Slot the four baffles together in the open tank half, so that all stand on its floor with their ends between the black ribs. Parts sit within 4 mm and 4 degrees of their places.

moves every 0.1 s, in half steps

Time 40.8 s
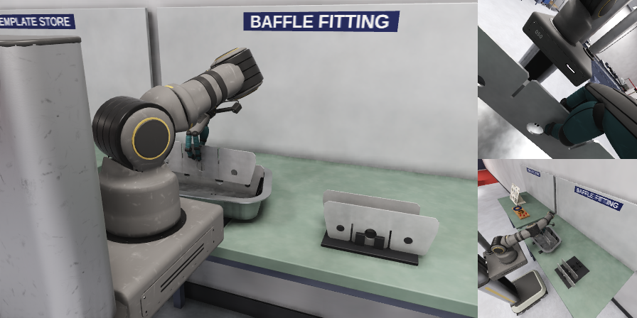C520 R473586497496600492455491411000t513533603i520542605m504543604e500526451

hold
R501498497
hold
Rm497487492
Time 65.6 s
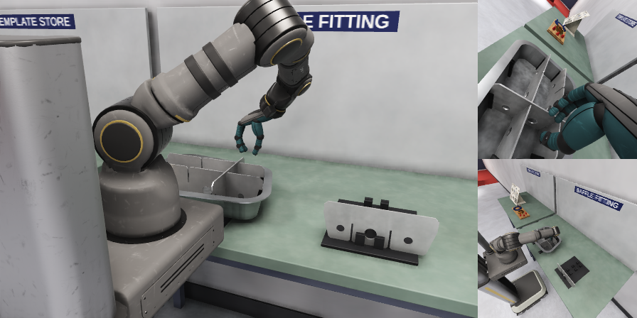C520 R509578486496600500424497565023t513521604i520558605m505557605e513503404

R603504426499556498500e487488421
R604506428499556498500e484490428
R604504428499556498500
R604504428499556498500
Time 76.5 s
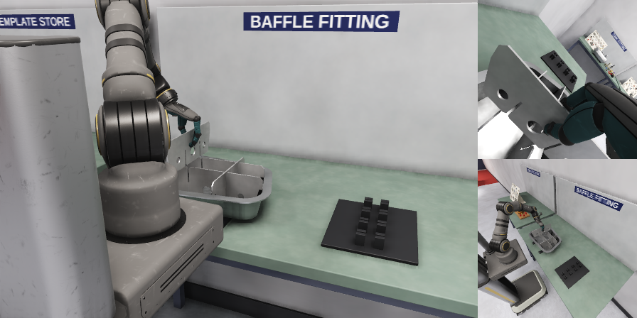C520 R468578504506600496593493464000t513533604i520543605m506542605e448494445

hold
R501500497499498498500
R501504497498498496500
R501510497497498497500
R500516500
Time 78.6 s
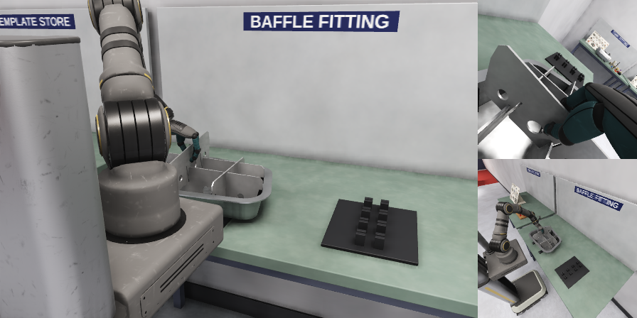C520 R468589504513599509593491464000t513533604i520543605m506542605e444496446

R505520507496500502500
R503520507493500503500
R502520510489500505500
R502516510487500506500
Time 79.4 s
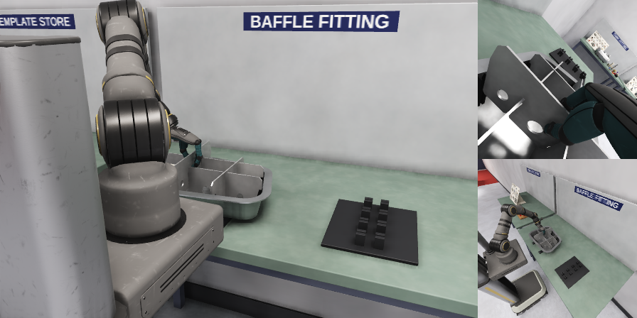C520 R468595506510599500593491465000t513533604i520543605m506542605e445502452

R510502498
R510500498
R510500498
R508502499
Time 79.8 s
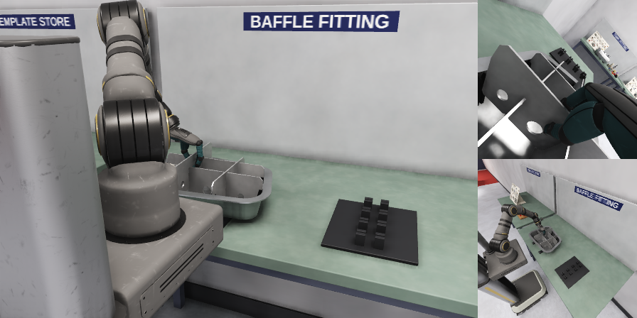C520 R469595506510600499593491465000t513533604i520542605m506542605e445503452

R508504499498500501500
R506506499495500502500
R503510501
R501512502495500502500
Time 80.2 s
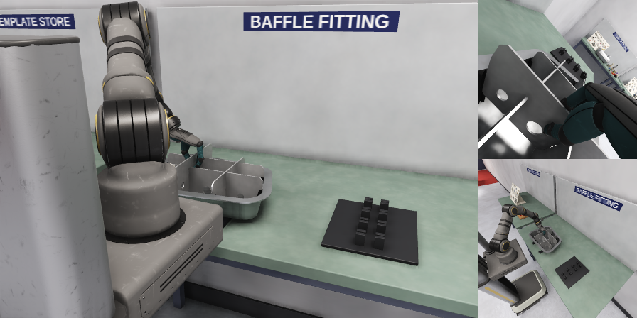C520 R469596506508600497593491465000t513532604i520542605m506542605e446504453

hold
hold
hold
hold
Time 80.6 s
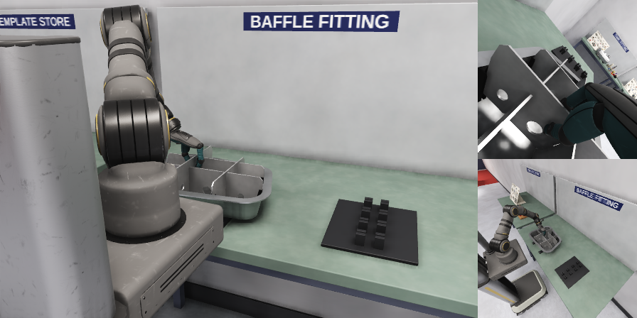C520 R469598506508600495593491465000t513533604i520542605m506542605e446505454

R500506500498500496500
R500514500496500495500
R501518502
R501516502
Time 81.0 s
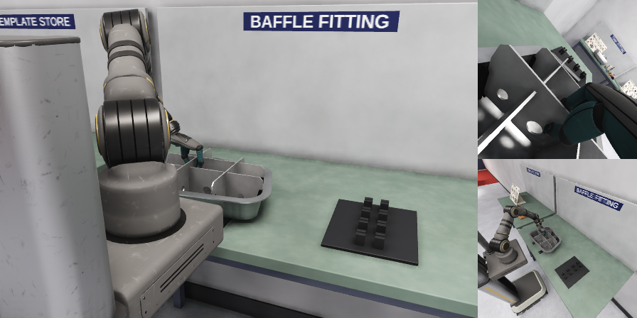C520 R469600507510599493593488466000t513533604i520542605m506542605e445507455

R500514500
R502512499t503521490i497489495m498489494
R502508499t501508497i499496498m499496498
Rt500499500i500501500m499500500
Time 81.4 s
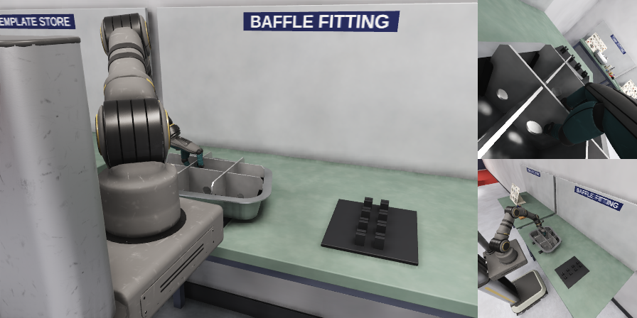C520 R469602507510599493593488466000t513532604i520543605m506542605e445509456

Rt500499500i500501500m500501500
Rt500499500i500502500m500502500
Rt500498500i500502500m500502500
Rt500495500i501507500m500507499
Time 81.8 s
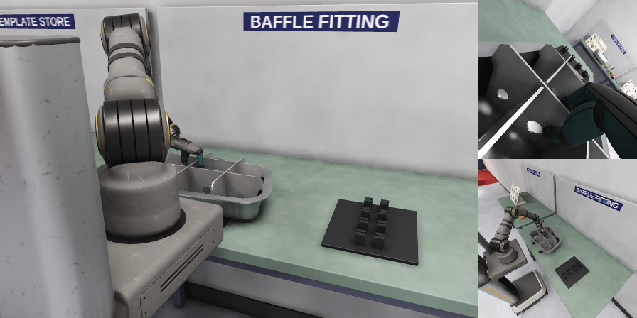C520 R469602507510599493593488466003t513529604i520545605m506545606e445509456

Rt500489500i500512500m500513500
Rt500492500i500511500
Rt500496500
hold
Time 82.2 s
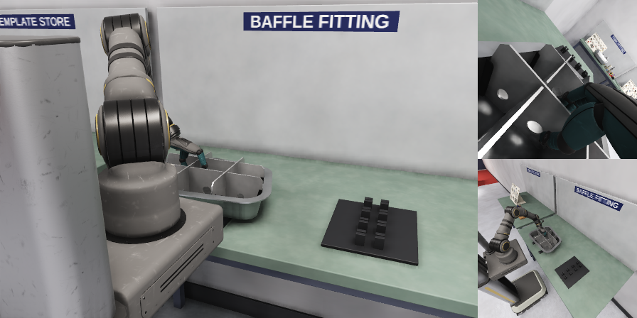C520 R469602507510599493593488466023t513521604i520557605m506557606e445509456

hold
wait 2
R502482499
R502464499
R500436500
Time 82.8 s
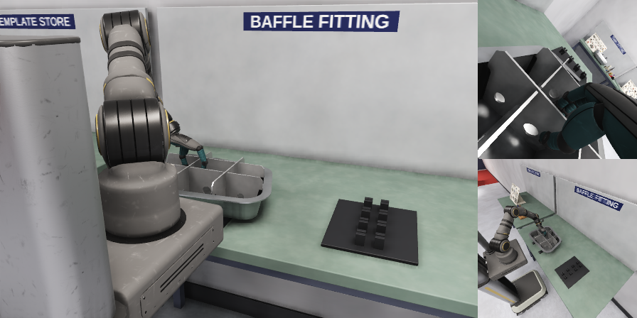C520 R469599507510599493593488466023t513521604i520557605m506558606e445507455

R502418499t500498500i500502500m500502499
R507398495
R513390490501500502500i500502500
R526398480502500504500t500493500i500507500m500507500
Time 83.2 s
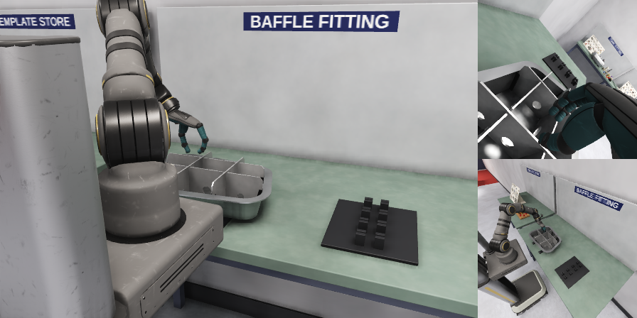C520 R470581506509599494593489466027t513519604i520560605m506560605e447499449

R538414472502500505500t500497500i500503500m500503500
R546434466502502505500t500493500i500507500m500507500
R548448466502500505500t500498500i500502500m500502500
R548460466505500507500t500493500i500507500m500507500
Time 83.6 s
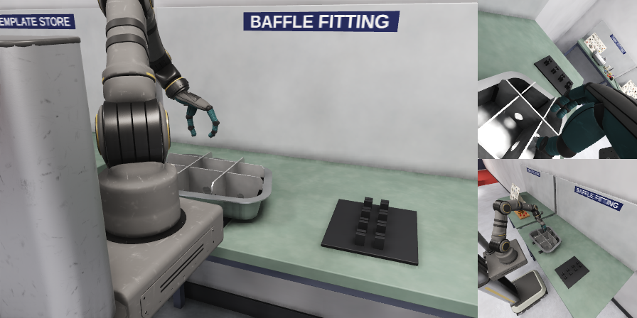C520 R477570500506600496594493466039t513514604i520566605m506566605e451489440

R550464465505500507500t500498500i500501500m500502500
R550466465503500507500t500493500i500506500m500506500
R548466466503500507500t500498500i500502500m500501500
R543470468502500505500t500493500i500507500m499506500
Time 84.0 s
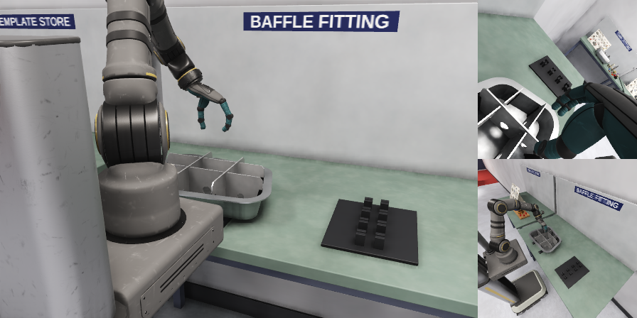C520 R485564494501600499594498466049t513508604i520571606m506571605e455484431

R534474474t500489500i500510500m499511500
R521484484501500502500t500485500i500515500m500516501
Rt500486498m500514500
R504498500t500491498
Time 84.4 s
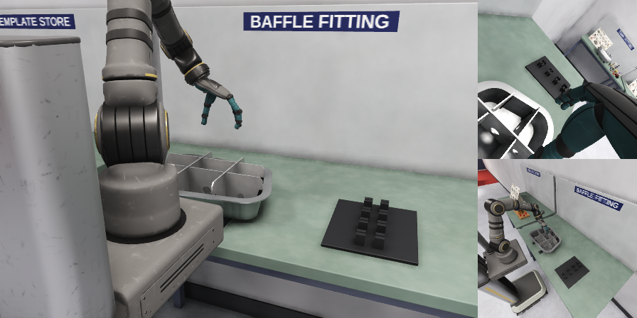C520 R489561491500600500594500466080t513493604i520586605m505587606e457481427

Ri500504499
Rt500498500
Rm500501500
hold
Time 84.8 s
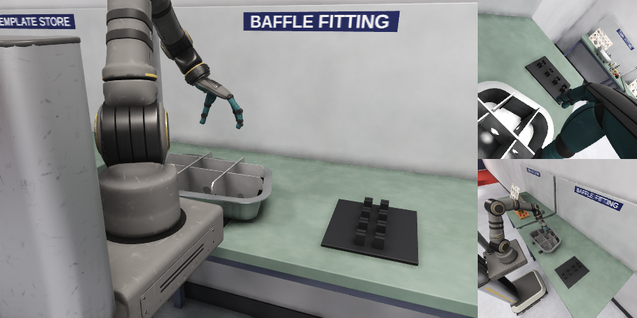C520 R489561492500600500594500466080t513489603i521590604m505589605e457482427

hold
hold
hold
hold
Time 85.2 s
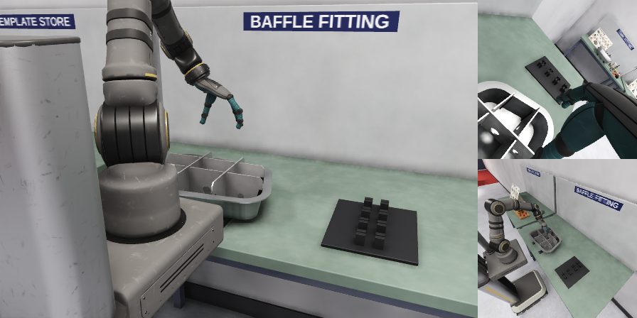C520 R489561492500600500594500466080t513490603i521590604m505590605e457482427

hold
hold
hold
hold
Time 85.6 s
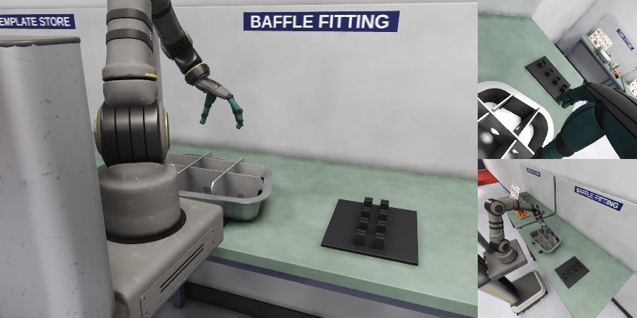C520 R489561492500600500594500466080t513490603i521590604m505590605e457482427

done
